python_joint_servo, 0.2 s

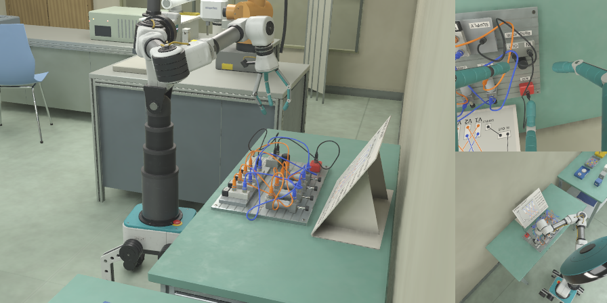R joints 84 67 -70 132 90 -90 17, 500 -232 232, 18 14 -97, 65 73 23, 69, tips 0 -41 199, 35 21 199, -35 20 199. Torso joints 342. Base. Camera 684 -2142 787, -17 92 -36, 98 19 3
arm.servo_j([1.472, 1.164, -1.219, 2.310, 1.568, -1.566, 0.296])
arm.gripper.move(0.069)
arm.move_thumb(0.000, -0.041, 0.199)
arm.move_index(0.035, 0.021, 0.199)
arm.move_middle(-0.035, 0.020, 0.199)
torso.move(0.342)
base.move(0.000, 0.000, 0.000)

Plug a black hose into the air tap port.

finish()
